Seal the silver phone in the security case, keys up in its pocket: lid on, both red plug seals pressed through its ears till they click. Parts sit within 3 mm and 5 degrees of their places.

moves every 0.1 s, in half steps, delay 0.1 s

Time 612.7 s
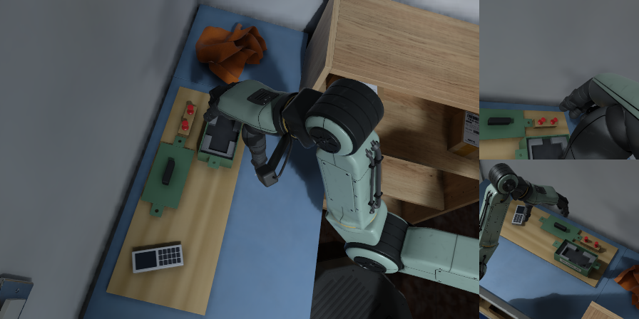C566 R517641319500600499435500576115t519487648i527625649m505626650r484626645e584652275

hold
Rm500498500
Ri497500500m500477498r500488501
Ri495500500m501448482r500451492
Ri493500499m502435455r502429465
Rm502452449r503438437
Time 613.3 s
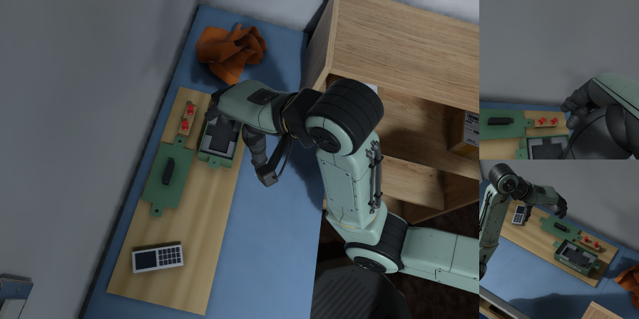C566 R517641319500600499435500576100t519487648i524625649m506587641r483594644e584652275

Rm502478463r503470444
Rm501495485r501494468
Rm501498492
Ri500502499m500500494
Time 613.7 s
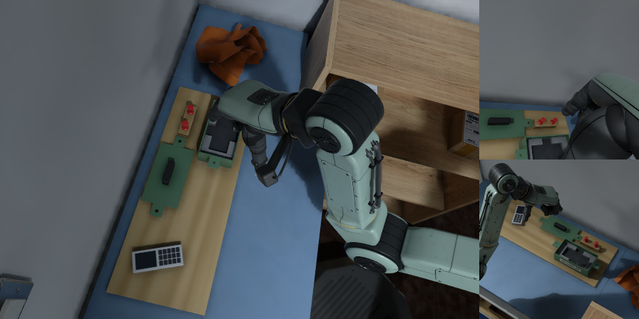C566 R517641319500600499435500576081t520487647i520621650m508553595r486548581e584652275

R499502498t500501500i500501499r500500499
R496504495500502500500t500501500
R493510490500504500500t500503501i499502499
R489514485500504500500t500505501
